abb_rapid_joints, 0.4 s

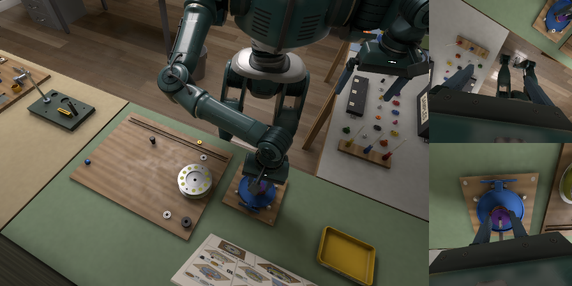R joints 67 9 -79 77 -114 91 70, 477 9 52, 0 0 -100, -9 -100 0, 38. L joints 98 65 -72 139 -68 103 -102, 279 221 276, 0 0 -100, 0 -100 0, 110. Torso joints 404. Base. Camera 802 -73 681, -58 -10 -81, -19 98 2
T_ROB_R: MoveAbsJ [66.9,8.6,-79.1,76.6,-113.8,91.3,70.4], vmax, fine, tool0;
T_ROB_R: g_MoveTo 38.3;
T_ROB_L: MoveAbsJ [98.5,64.6,-72.4,138.9,-68.2,103.4,-102.4], vmax, fine, tool0;
T_ROB_L: g_MoveTo 110.0;
Set_torso [404.5];
Set_base [0.0,0.0,0.0];

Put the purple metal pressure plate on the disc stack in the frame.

T_ROB_R: MoveAbsJ [66.6,8.5,-79.3,76.1,-114.1,90.8,70.1], vmax, fine, tool0;
T_ROB_R: g_MoveTo 26.9;
Set_base [-0.2,0.0,0.0];
